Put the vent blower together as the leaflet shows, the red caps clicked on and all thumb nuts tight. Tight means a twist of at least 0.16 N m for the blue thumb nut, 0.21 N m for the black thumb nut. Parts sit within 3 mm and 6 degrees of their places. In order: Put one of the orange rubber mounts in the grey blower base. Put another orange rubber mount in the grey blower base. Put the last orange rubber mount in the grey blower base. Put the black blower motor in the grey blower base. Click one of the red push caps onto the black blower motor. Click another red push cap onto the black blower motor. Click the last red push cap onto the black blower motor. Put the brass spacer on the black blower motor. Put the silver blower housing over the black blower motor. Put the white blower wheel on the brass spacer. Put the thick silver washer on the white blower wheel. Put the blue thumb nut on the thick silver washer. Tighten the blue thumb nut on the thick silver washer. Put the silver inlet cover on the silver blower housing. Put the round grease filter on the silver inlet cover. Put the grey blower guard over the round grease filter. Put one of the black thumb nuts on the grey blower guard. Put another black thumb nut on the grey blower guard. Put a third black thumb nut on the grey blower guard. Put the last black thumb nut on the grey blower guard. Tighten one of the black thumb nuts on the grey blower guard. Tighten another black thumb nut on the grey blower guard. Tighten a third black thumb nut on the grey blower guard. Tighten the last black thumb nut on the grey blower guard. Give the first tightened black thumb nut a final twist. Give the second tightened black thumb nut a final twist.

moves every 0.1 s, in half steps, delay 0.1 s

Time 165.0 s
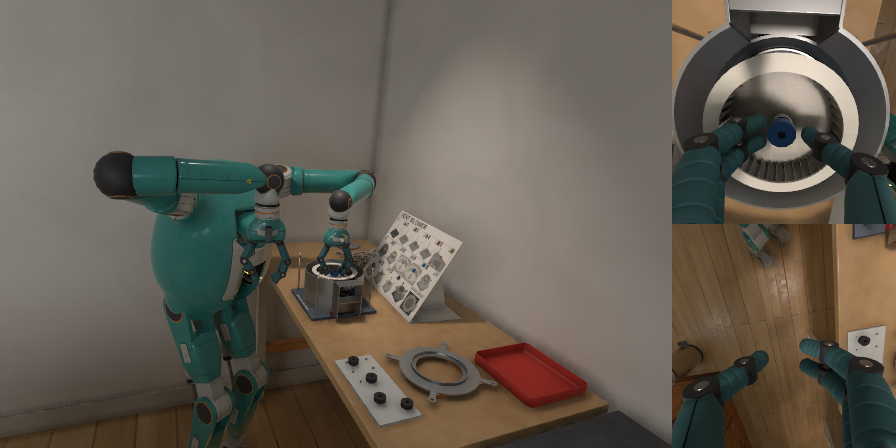C515 R465600485499600500597501525031t500476645i512524646m488523646e397539455 L511626573499600501411500455035t500526645i512474647m488474647e534563643

L502500499500384500500
L503500501501386502500
L503500501503384501500
L502500499502384499500e501494497
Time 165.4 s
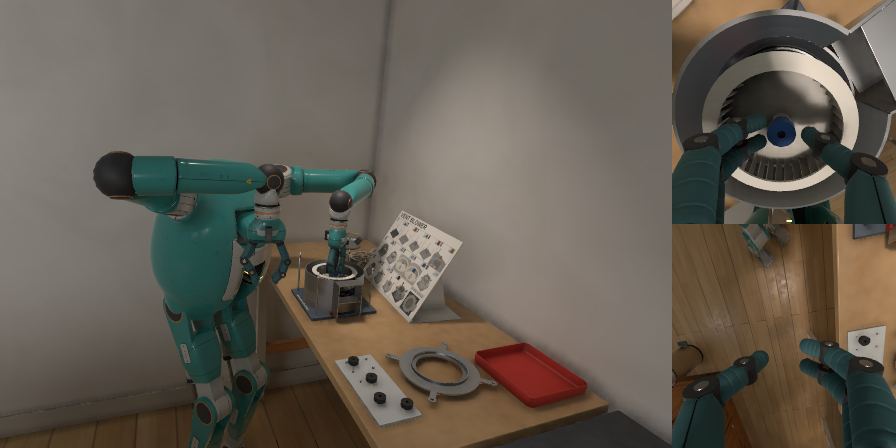C515 R465600485499600500597501525031t500476645i512524646m488523646e397539455 L511626572499600501489501401035t500526645i512474647m488474647e534563643

L502500499502384499500
L503500501502386499500
L501500502502386499500
L501500502500384500500e499494503
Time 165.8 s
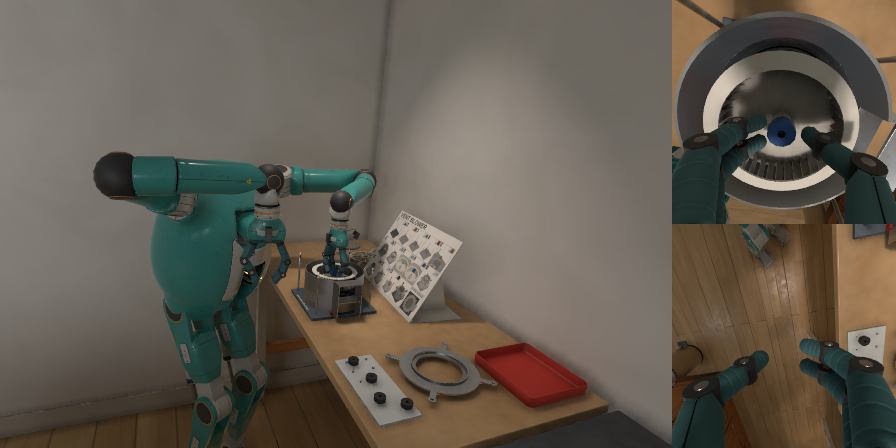C515 R465600485499600500597501525031t500476645i512524646m488523646e397540455 L512626572500600501569501427035t500526645i512474647m488474647e534562643

L501500502500384500500
L502500504503384501500
L501500502503384501500
L501500502500392500500t500496500i500504500m500504500
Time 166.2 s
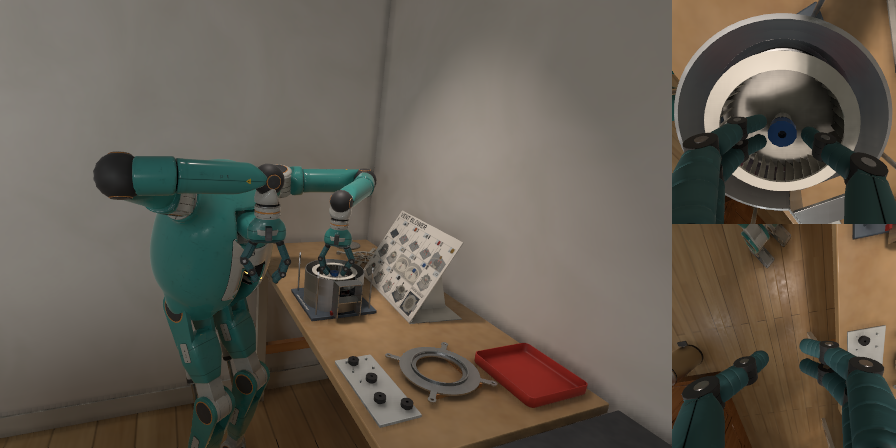C515 R465600485499600500597501525031t500476645i512524646m488523646e397540455 L512626573500600501600500507035t500526645i512474647m488474647e534562643

L499500503500434500500i500505500m500505500
L498500501500476500500t500496500i500505500m500505500
L500500500t500496500i500505500m500505500
Lt500496500i500505500m500505500
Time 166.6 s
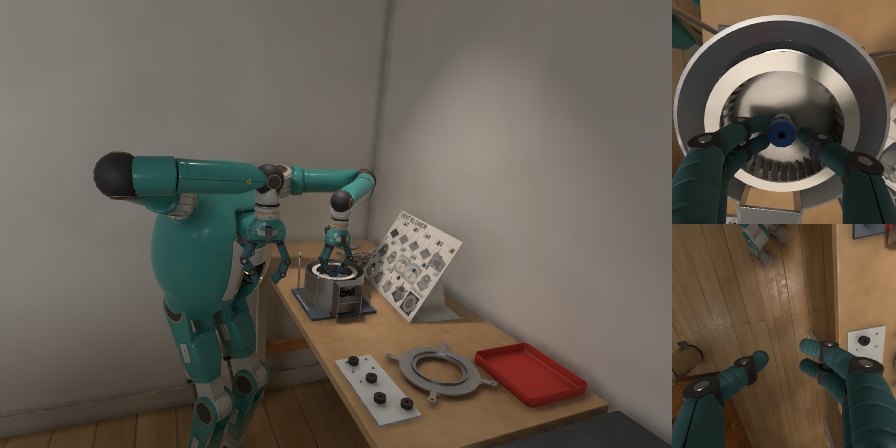C515 R465600485499600500597501525031t500476645i512524646m488523646e397540455 L512626573500600501589500546027t500523645i512479647m488479647e534562644

Lt500496500i500505500m500502500
Lt500496499i500504499m500504499
Lt500486494i500512495m500512495
Lt500476489i500519492m500520492
Lt500475487i500521491m500521491
L500500500500508500500t500475487i500521491m500521491e499492498
L502500499500548500500t500475488
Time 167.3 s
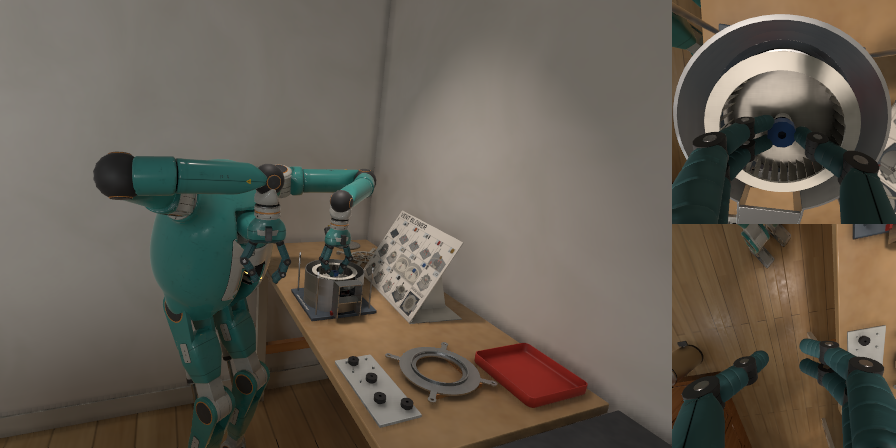C515 R465600485499600500597501525031t500476645i512524646m488523646e397540455 L512627573500600501589500546019t500518645i512482646m488482646e534562644

L501498497500592500500
L501498497500612500500
L499500498497616499500
L499500498497614499500e500496500
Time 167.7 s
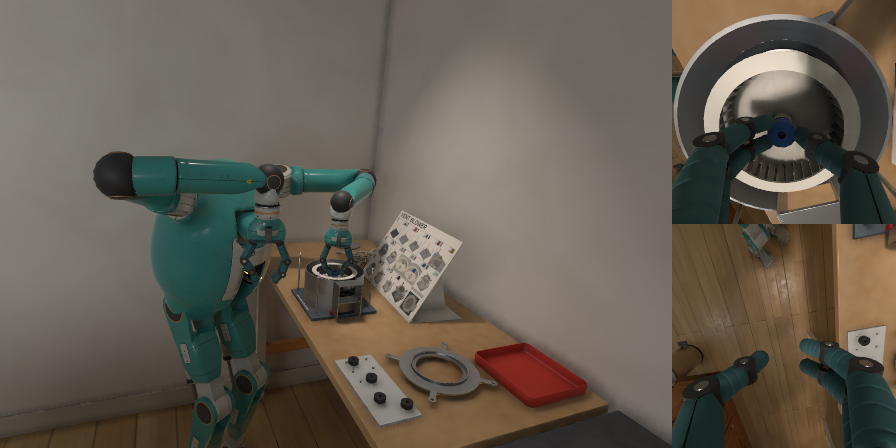C515 R465600485499600500597501525031t500476645i512524646m488523646e397540455 L512627573499600501599501490019t500518644i512482646m488482646e534562643

L499498498498614501500
L499498498500616500500
L497500499497616499500
L497500499497616499500
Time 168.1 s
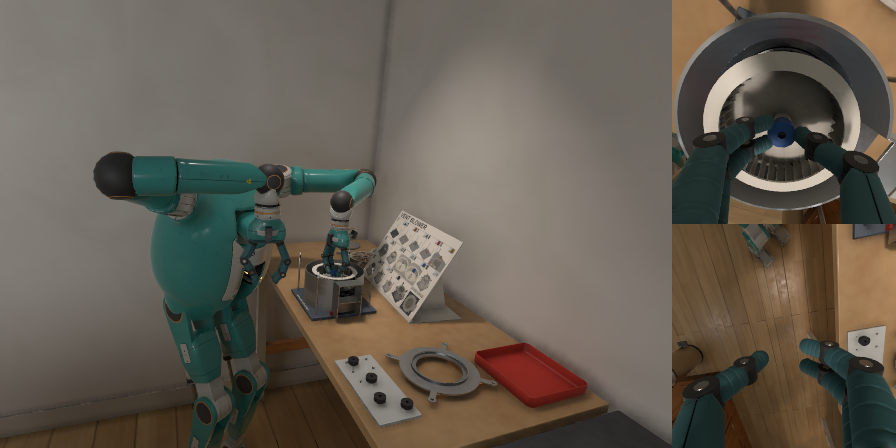C515 R465600485499600500597501525031t500476645i512524646m488523646e397540455 L512627572499600501557501418019t500518644i512482646m488482646e534562643

L497498499498616501500e499496498
L497500499498616501500
L497500499497616499500
L498498501497616499500
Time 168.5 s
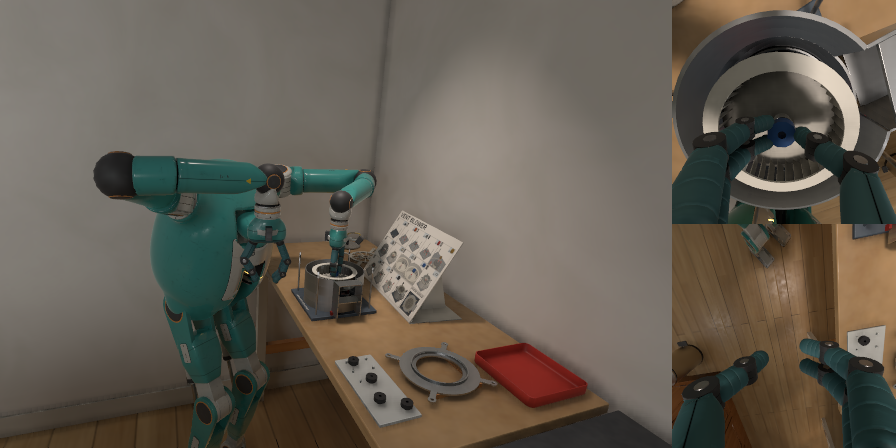C515 R465600485499600500597501525031t500476645i512524646m488523646e396539455 L511627572499600501472501404019t500518644i512482646m488482646e534562642

L498498501498616501500
L498500501498616501500e500496500
L498500501498616501500
L499498503497616499500
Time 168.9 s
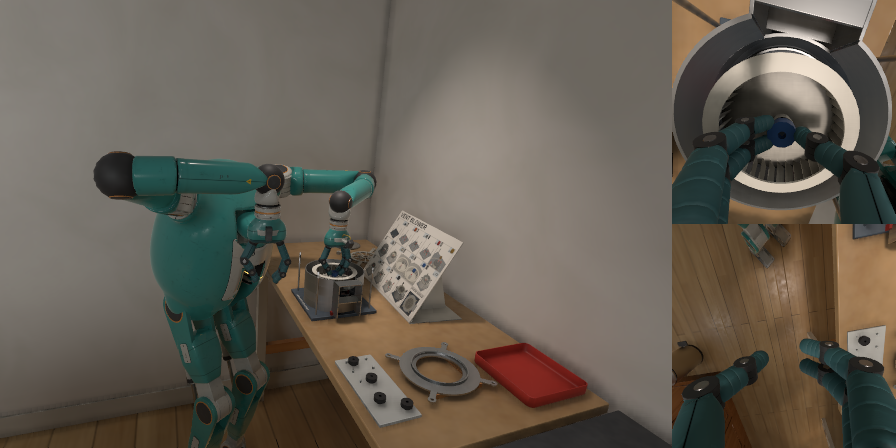C515 R465600485499600500597501525031t500476645i512524646m488523646e397539455 L511627573499600501409500459019t500518644i512482646m488482646e534562643

L499500503498616501500
L499500503500616500500
L501498502500616500500e499496503
L501500502498616501500
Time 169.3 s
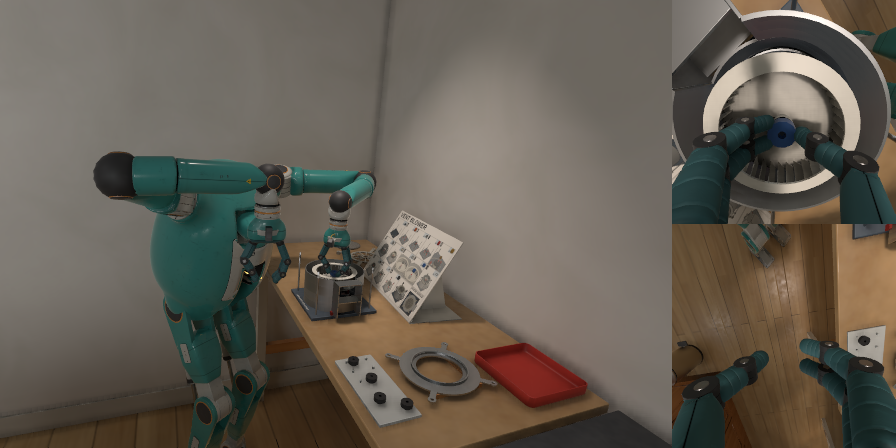C515 R465600485499600500597501525031t500476645i512524646m488523646e396539455 L511627573500600501416499554019t500518644i512482646m488482646e534563643

L501500502498616501500
L501498502498616501500
L503500501500608500500t500481492i500516494m500516495e502496499
L500500500500568500500t500493498i500506499m500506499
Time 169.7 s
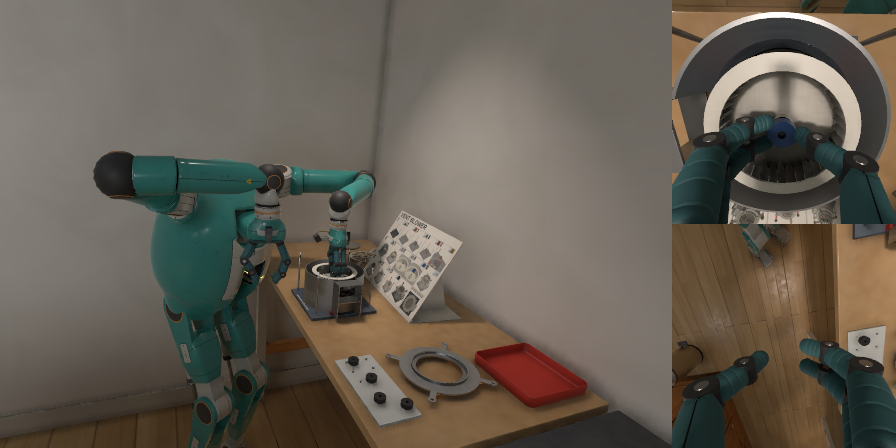C515 R465600485499600500597501525031t500476645i512524646m488523646e397539455 L511627573499600500486500599019t500518644i512482646m488482646e534563644

L500498500t500501500i500499500m500499500
Lt500502500i500498500m500498500
Lt500503499i500497499m500497499
Lt500503500i500496500m500496500
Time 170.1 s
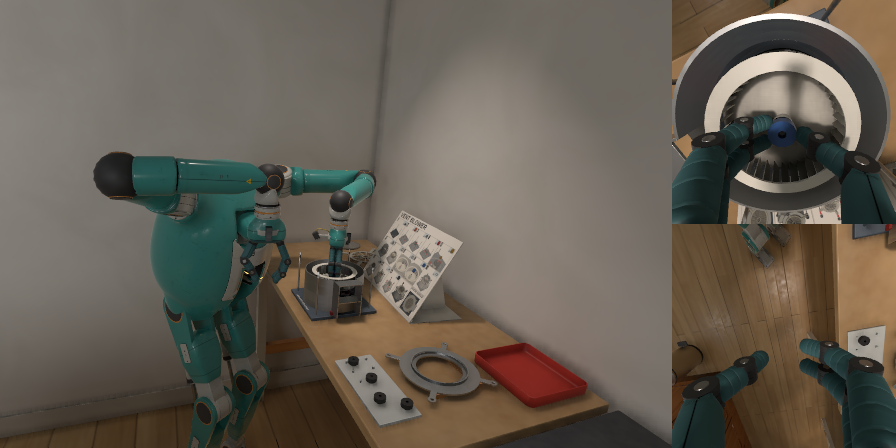C515 R465600485499600500597501525031t500476645i512524646m488523646e397540455 L511627573499600501506499600024t500521645i512480647m488480647e534563644

Lt500505500i500495500m500495500
hold
Lm500498500
hold
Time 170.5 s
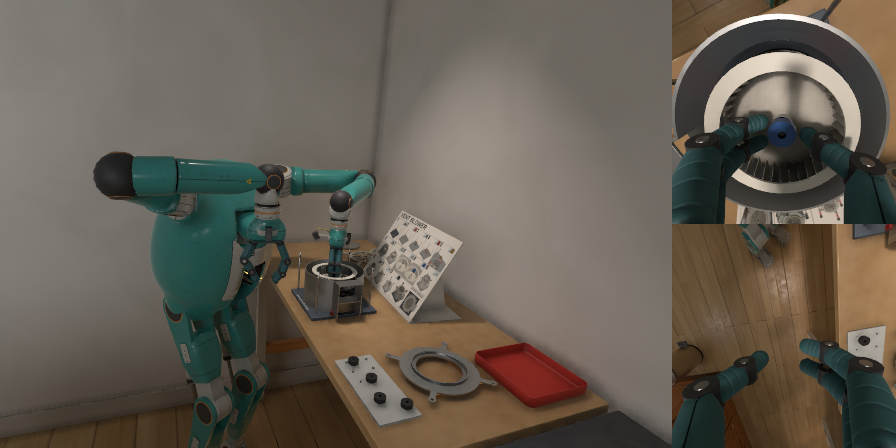C515 R465600485499600500597501525031t500476645i512524646m488523646e397540455 L511627573499600501506499600033t500525645i512475647m488475646e534563644

hold
Lt500500501
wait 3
L500500500500454500500
L498500501502406499500
L497500499502388499500
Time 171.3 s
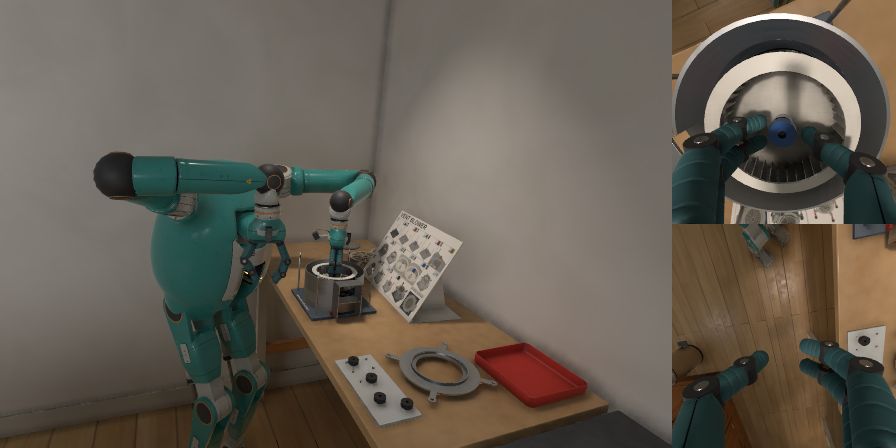C515 R465600485499600500597501525031t500476645i512524646m488523646e397540455 L511627573500600501482499598035t500526646i512475647m488475646e534563644

L497500499500386500500e499496498
L497500499501386502500
L499500498501386502500
L499502498502386499500
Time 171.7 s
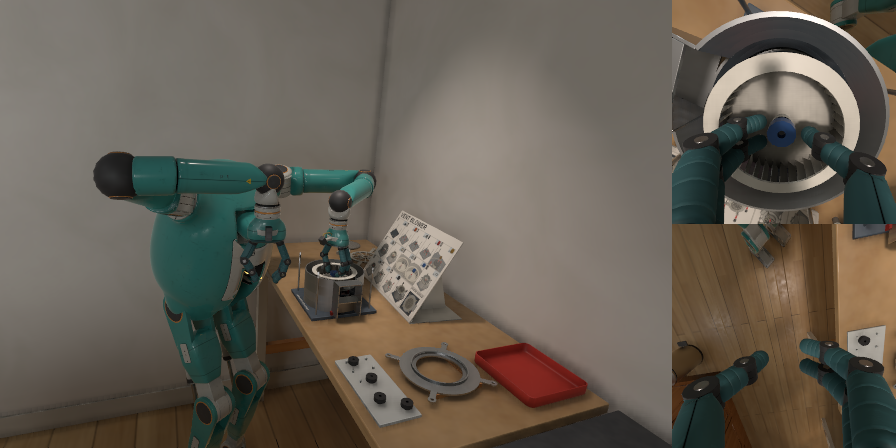C515 R465600485499600500597501525031t500476645i512524646m488523646e397540455 L511627573499600501414499551035t500526646i512475647m488475646e534563643

L499500498502386499500e500496496
L499500498500386500500
L501500497500388500500
L501500497503386501500
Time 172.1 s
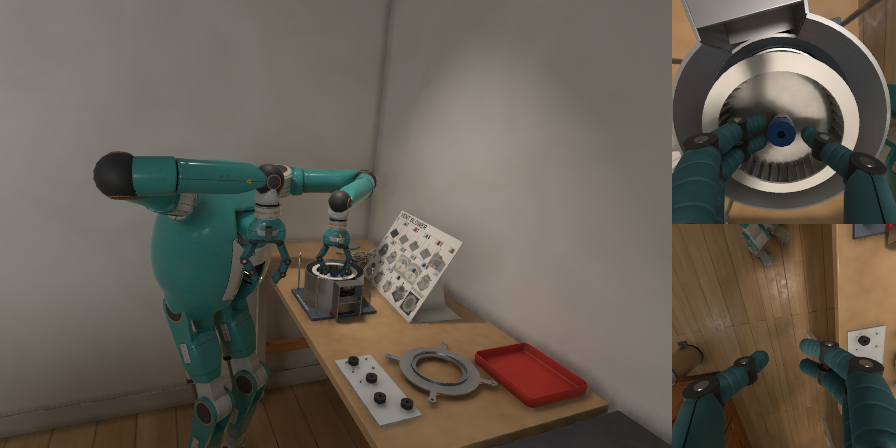C515 R465600485499600500597501525031t500476645i512524646m488523646e396539455 L511627573500600501402500478035t500526646i512475647m488475646e534562643

L501500497503386501500e501496497
L502500499500388500500
L502500499500388500500
L503500501502386499500
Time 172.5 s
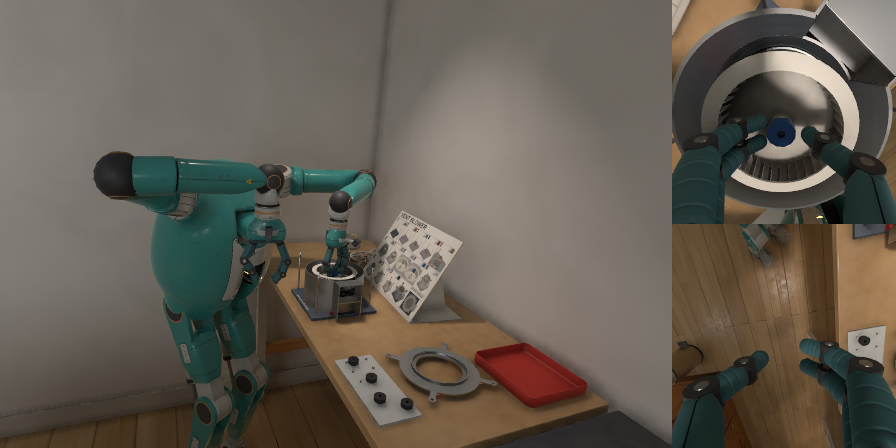C515 R465600484499600500597501525031t500476645i512524646m488523646e397539455 L511627572500600501453500412035t500526646i512475647m488475646e534562643

L503500501502386499500e501494497
L502500499502386499500
L502500499501388502500
L503498501500388500500
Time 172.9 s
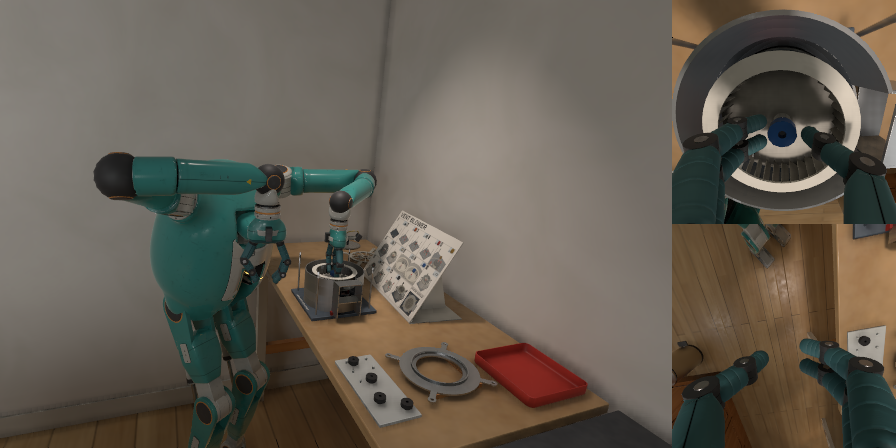C515 R465600485499600500597501525031t500476645i512524646m488523646e397540455 L511627572500600501546501411035t500526646i512475647m488475646e534562643

L502500504502386499500
L501500502503386501500e498494501
L500500500501394502500t500495500i500504500m500504500
L501500502500436500500t500494500i500505500
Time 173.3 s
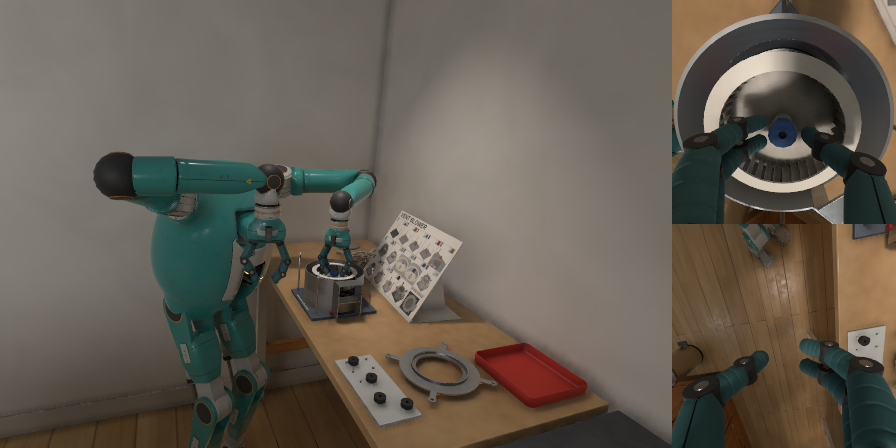C515 R465600485499600500597501525031t500476645i512524646m488523646e396539455 L512626573500600501597501476034t500526646i512475647m488475646e534561643

L501502502500478500500t500494500i500505500m500504500
L500500500t500494500i500505500m500504500
Lt500499500i500505500m500504500
Li500501500m500505500
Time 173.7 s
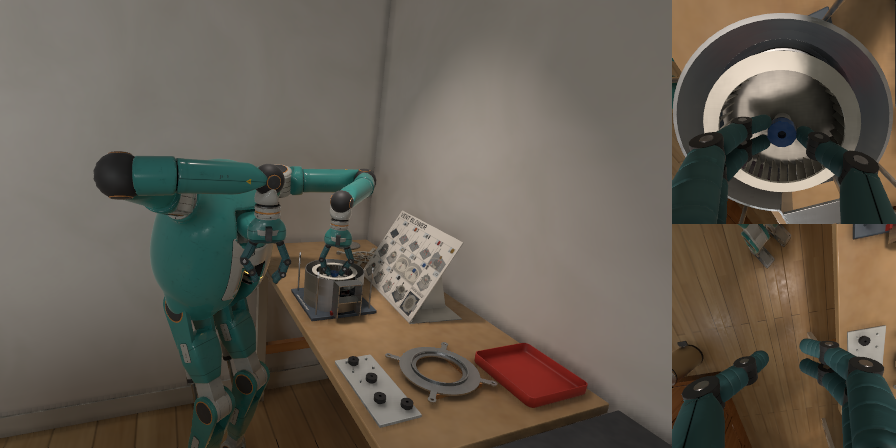C515 R465600485499600500597501525031t500476645i512524646m488523646e397539455 L512627573500600501600500495023t500520646i512480647m488479646e534562643

Lt500492497i500504498m500503499
Lt500481492i500512495m500510496
Lt500472487i500519493m500517493
Lt500471486i500521492m500520492
L498498501500508500500t500473486
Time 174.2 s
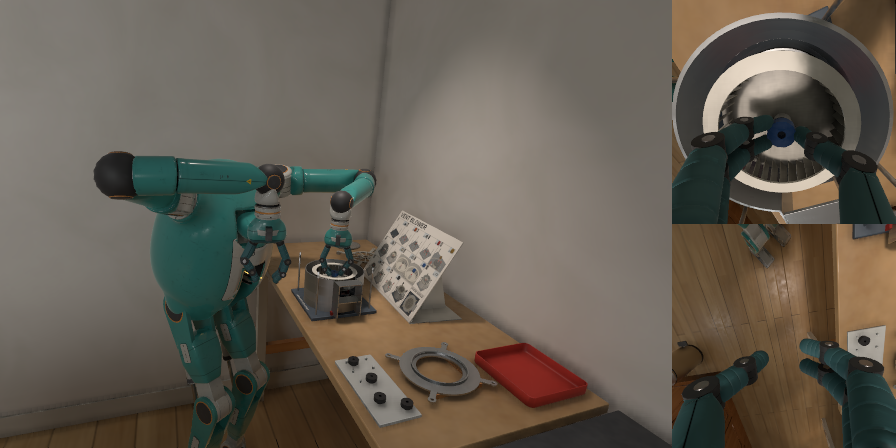C515 R465600485499600500597501525031t500476645i512524646m488523646e397539455 L512627573500600501600500495019t500518645i512481646m488481646e534562643

L497500499500546500500
L499500498500588500500
L497498499500608500500
L497500499497612499500e501496497
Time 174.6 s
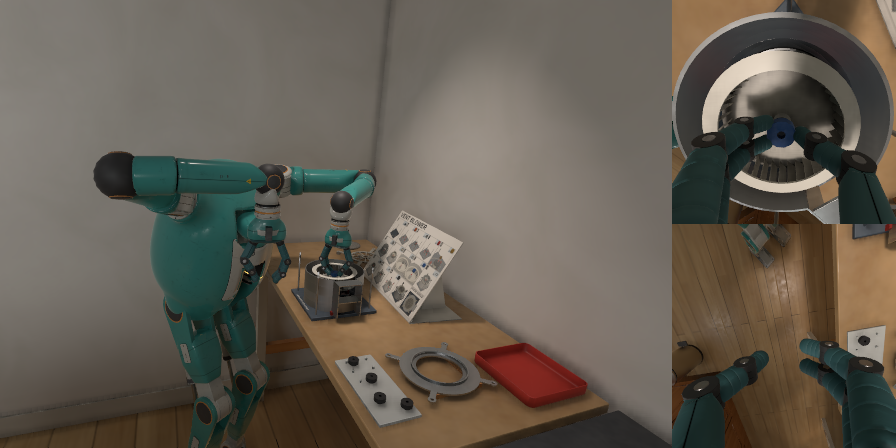C515 R465600485499600500597501525031t500476645i512524646m488523646e396539455 L512627573499600501588501452019t500518645i512481646m488481646e534562643

L497500499497614499500
L497498499500612500500
L497498499500612500500
L496500502498612501500
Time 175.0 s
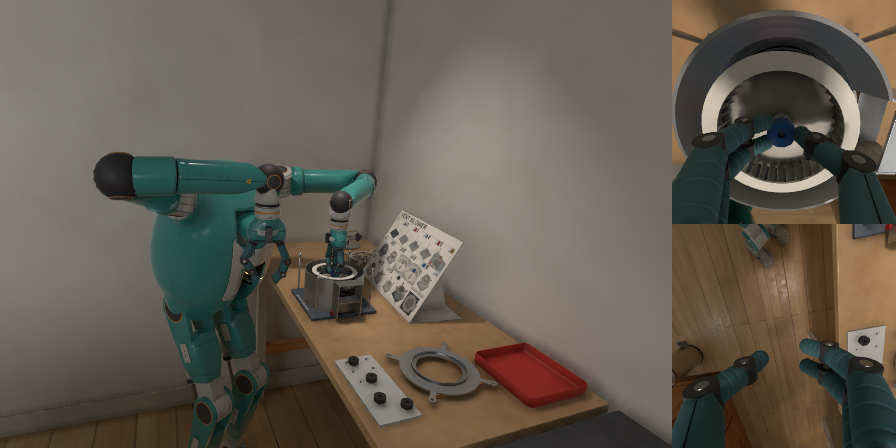C515 R465600484499600500597501525031t500476645i512524646m488523646e397540455 L511627572499600502512502401019t500518645i512481646m488481646e534562642

L496500502497612499500e499496503
L498500501497614499500
L498500501498612501500
L499498503498610501500
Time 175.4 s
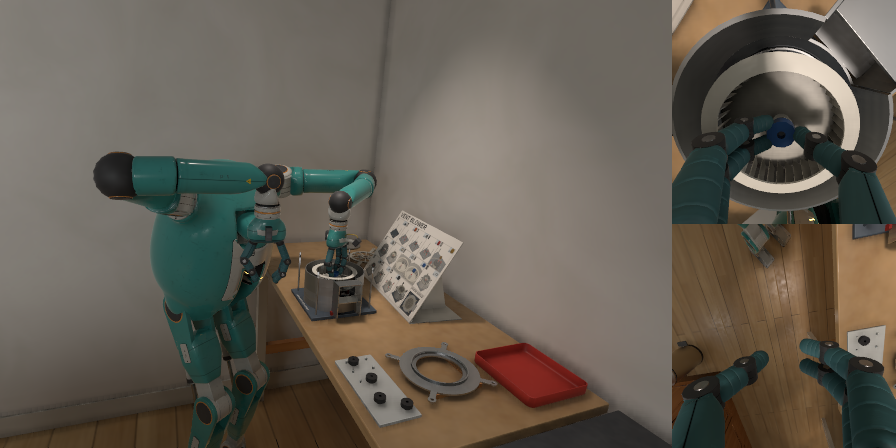C515 R465600485499600500597501525031t500476645i512524646m488523646e397540455 L511627572500600501441501419019t500517645i512481646m488481646e534562642

L499500503498612501500
L499500503498612501500e499496503
L499498503498612501500
L501500502498612501500
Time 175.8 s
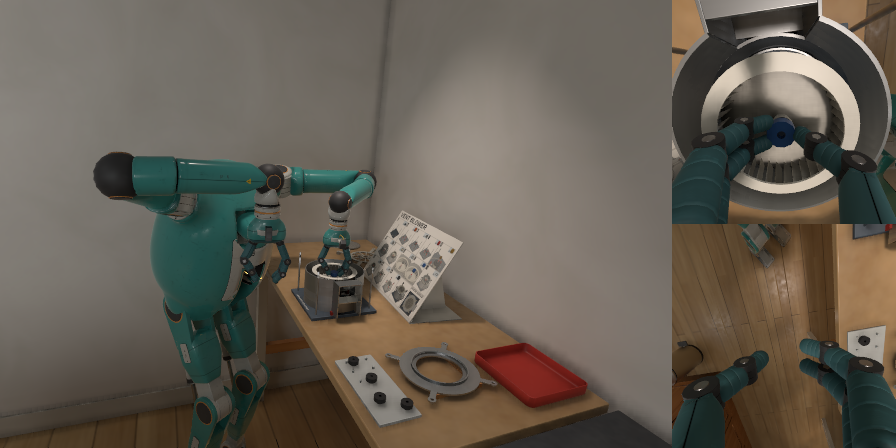C515 R465600485499600500597501525031t500476645i512524646m488523646e397540455 L510627573499600501400499501019t500517645i512481646m488481646e534562643

L501500502498612501500
L501498502497604499500
L500500500500566500500
L500500500500524500500
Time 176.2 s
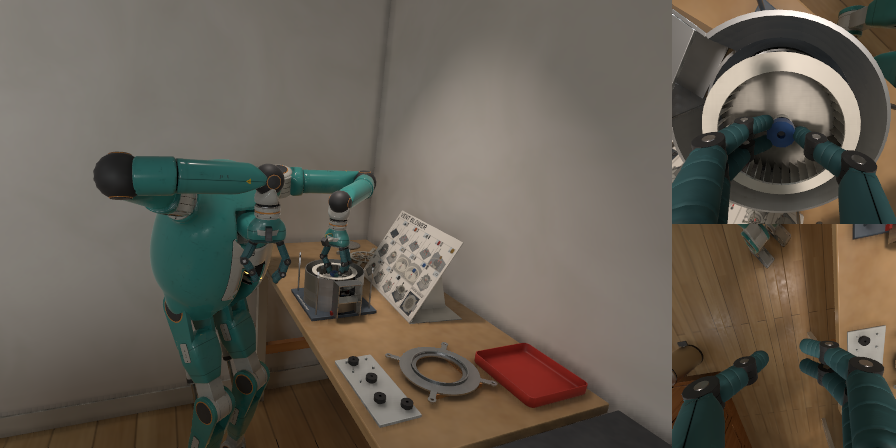C515 R465600485499600500597501525031t500476645i512524646m488523646e397540455 L511627573500600501424499565019t500518645i512481646m488481646e534563643

hold
hold
L500500500501550502500e499492498
L503500501500590500500
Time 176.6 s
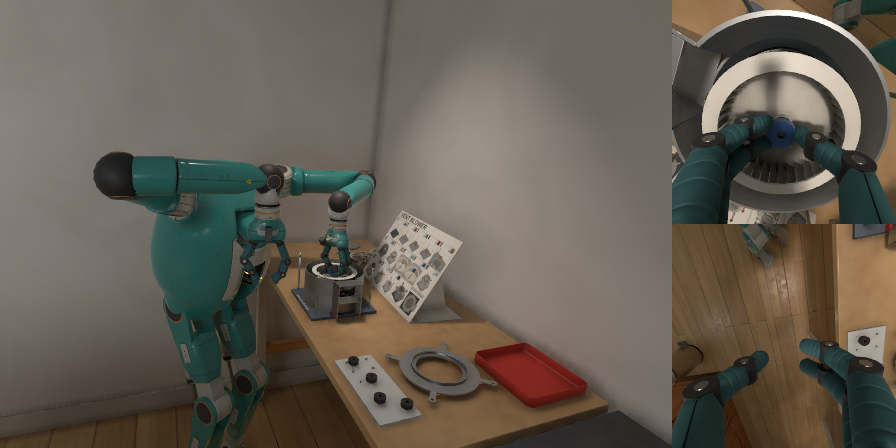C515 R465600485499600500597501525031t500476645i512524646m488523646e397540455 L511627573500600501428500570019t500517645i512481646m488482646e534563644

L502500499500566500500
L500498500
Lt500474487i500523490
hold
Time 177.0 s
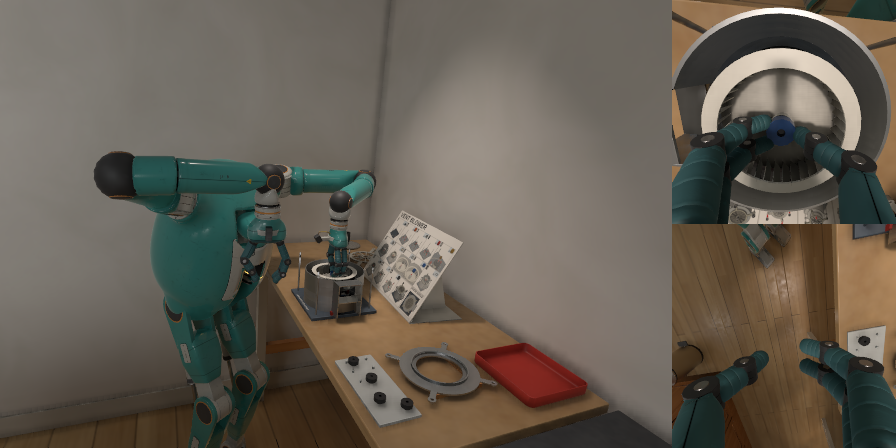C515 R465600485499600500597501525031t500476645i512524646m488523646e397539455 L511627574500600501459499591019t500517645i512479647m488483646e534563644

R498500496500502500500t500495500i500505500m500505500 Lt500480491i500519493m500513495
R500510482500516500500t500486500i500513500m500513500 Lt500493498i500507499m500504499
R504524464500534500500t500482500i500517500m500518500 L496500497t500501500i500499500m500499500
R507540440500550500500 Lt500502500i500498500m500498500
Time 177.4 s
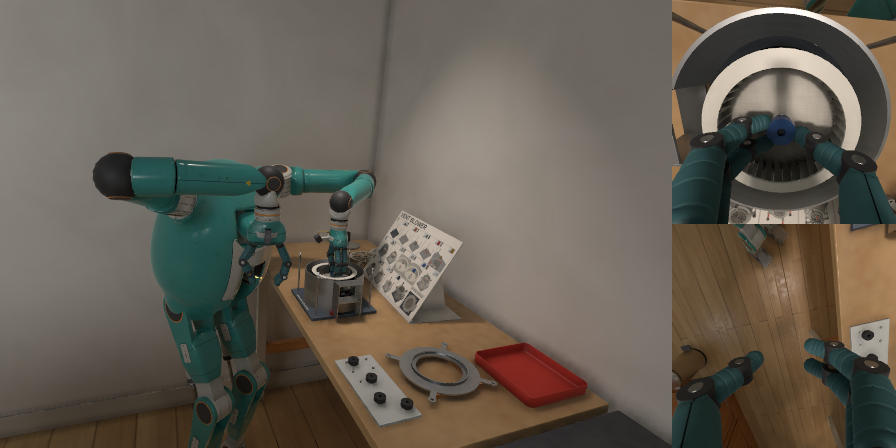C515 R465602482499600500599501516047t500467645i512531646m488531646e396540455 L511627574500600501460499592021t500518645i512479647m488483646e534562644

R508554419500562500500m500508500 Lt500503500i500497500m500497500
R511564407501568497500 Lt500503500i500496500m500496500
R511568400499570498500 Lt500506500m500494500
R512568397499572498500 Lm500494500
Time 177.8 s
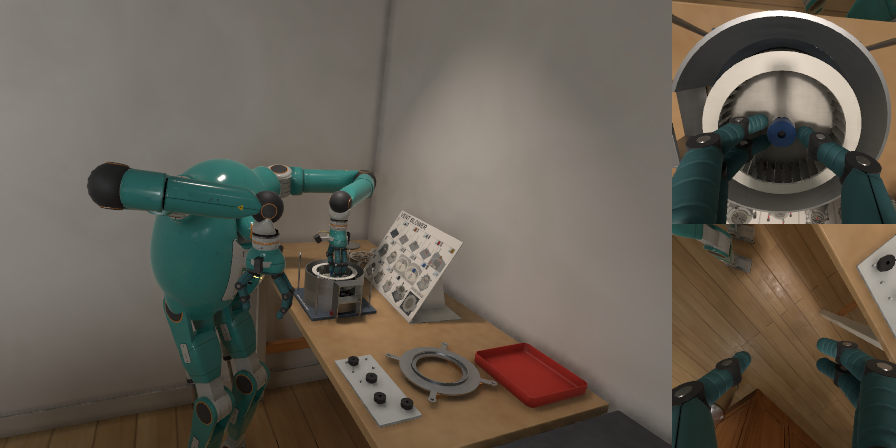C515 R467616461499600500593501463067t500457645i512541646m488542646e394546453 L511627573500600501460499592030t500523646i512475647m488478646e534563643

R513568399499572498500e513522495 L500496500i500500499m500496500
R512566401499570498500 L501480502t500501500m500499501
R510562405499568498500 L502464504500498500500
R509556417497560499500 L507456514500482500500m500501500
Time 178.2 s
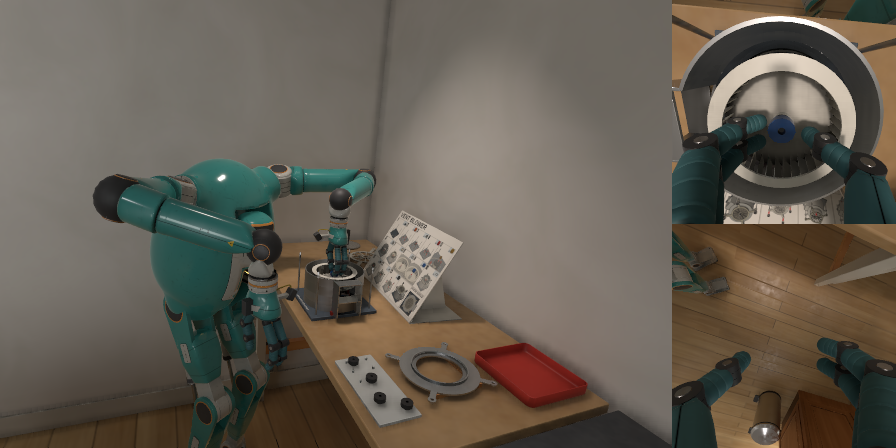C515 R469629442499600500566501424068t500457645i512541646m488542646e397550452 L511624573500600501460499592035t500527646i512475646m488474647e534561644

R509546435497552499500 L516454528500462500500
R507532453499542498500 L526454545500444500500
R504522469499530498500 L532458562503430501500
R503510485497516499500 L534460570503426501500
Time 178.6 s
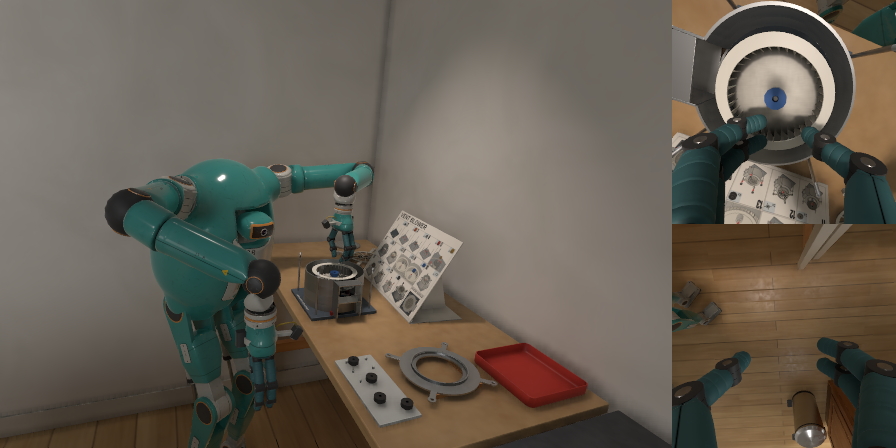C515 R470638428500600499532499405068t500457645i512541646m488542646e403557452 L516613583500600501427499568035t500527646i512475646m488475647e531554656

L533464573500426500500e463464582
L530466575500424500500
L528468576502424499500
L524474569502430499500
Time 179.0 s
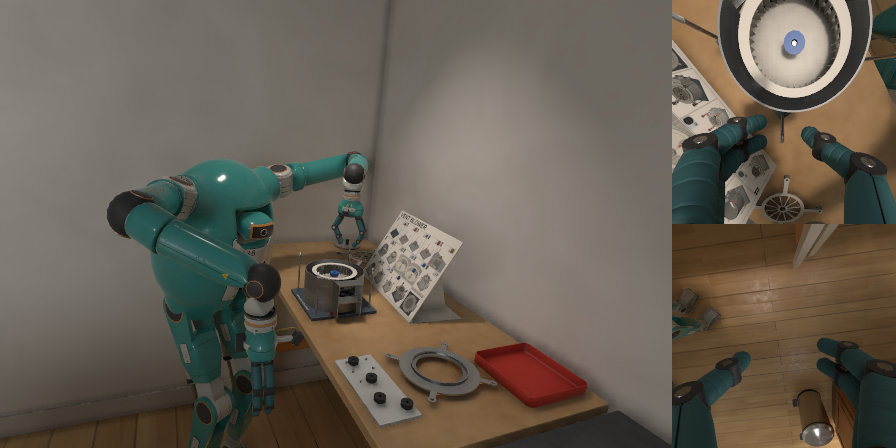C515 R471639427500600498530499405068t500457645i512541646m488542646e403558452 L522606597500600500403500524035t500527646i512475646m488475647e524548670

L520480560503438501500
L514484545501450502500
L510488529500462500500
L506494515502478499500
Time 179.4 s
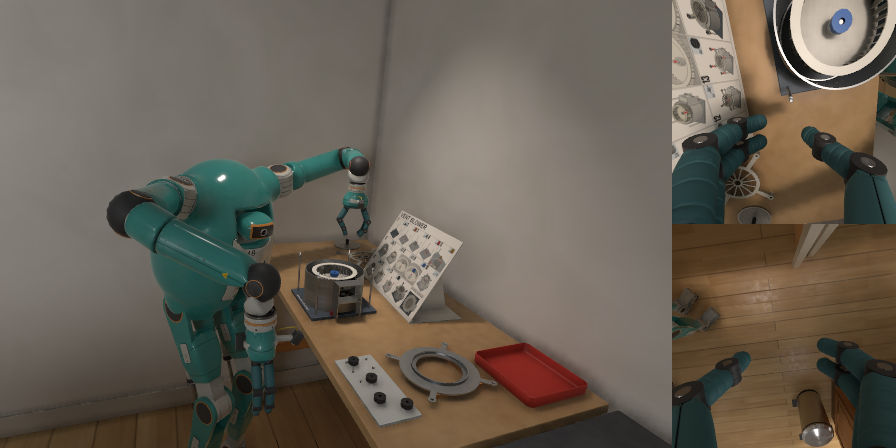C515 R471639427500600498530498405068t500457645i512541646m488542646e403557452 L526601610499600500402499478035t500527646i512475646m488475647e514544683

hold
hold
hold
B500499501
B500497505
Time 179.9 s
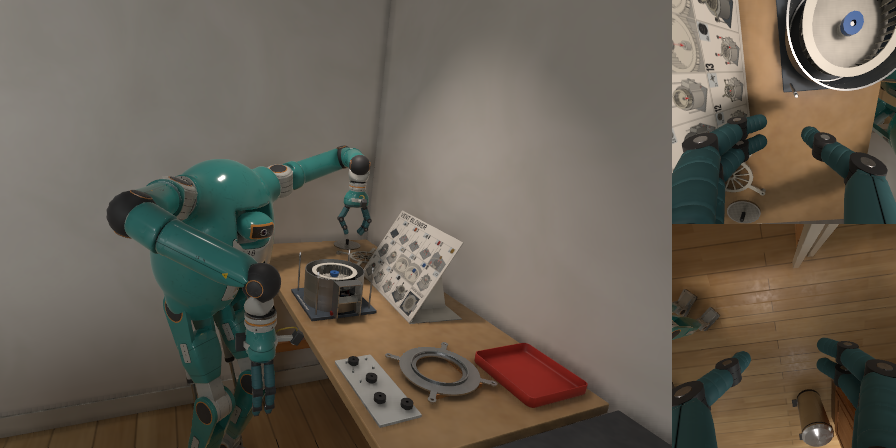C515 R471639427500600498530498405068t500457645i512541646m488542646e403557452 L526601611499600501403500475035t500527646i512475646m488475647e514544683

B501494514
B502489525
B502485535
B502481544
